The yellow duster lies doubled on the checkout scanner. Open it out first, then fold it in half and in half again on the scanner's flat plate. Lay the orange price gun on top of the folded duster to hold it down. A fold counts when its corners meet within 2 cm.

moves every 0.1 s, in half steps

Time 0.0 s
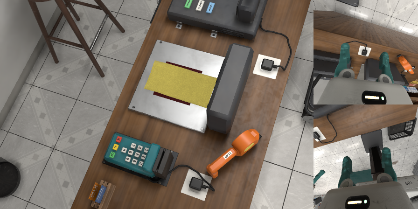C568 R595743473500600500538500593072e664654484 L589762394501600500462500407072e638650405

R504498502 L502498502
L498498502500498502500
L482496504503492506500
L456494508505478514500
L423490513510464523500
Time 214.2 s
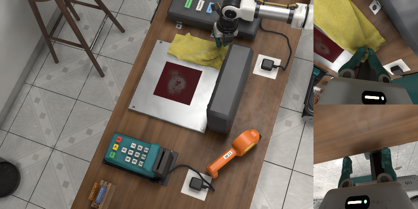C568 R596803473500600500538500593072e664713484 L511798418482598492598518510002e597753405

L517510513507508493500
L519516516509510491500
L519518516509512489500
L517522515507510489500
L515524513505508492500
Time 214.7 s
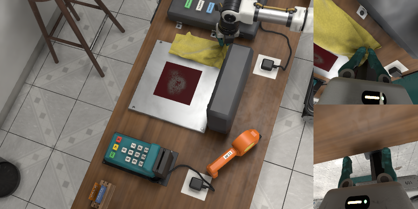C568 R596803473500600500538500593072e664713484 L514803421490599500599510502002e597755404

L513522509503504494500
L510522505502502496500
L506520503500502496500
L504518502
L502514502
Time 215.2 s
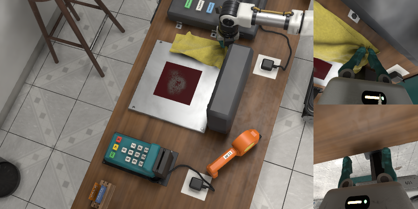C568 R596803473500600500538500593072e664713484 L515809422494600502600506500002e596758405

L504510500
L504504500
hold
hold
hold
L504500502500502500500
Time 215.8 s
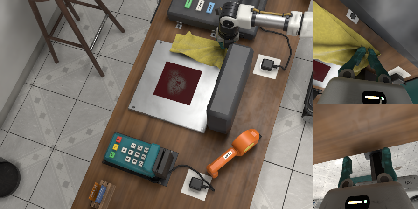C568 R596803473500600500538500593072e664713484 L515810422494600502600506500002e596759404

L504502502500504498500
L506504501500506496500
L506506501498508496500
L506506501498508496500
L506508501498506496500
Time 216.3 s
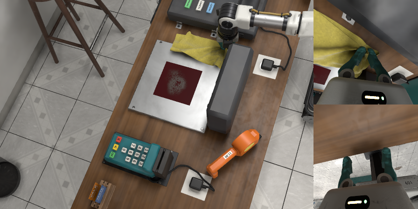C568 R596803473500600500538500593072e664713484 L516812422497600501600503494002e595761407

hold
L504498502500502500500
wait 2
L504500502500500500518
hold
L506498503
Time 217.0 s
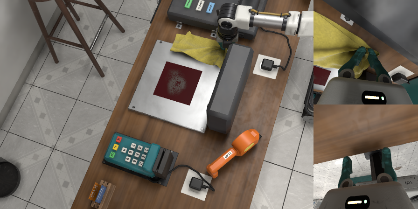C568 R596803473500600500538500593072e664713484 L516812422498600501600502493002e595762407

hold
L504498504
hold
hold
hold
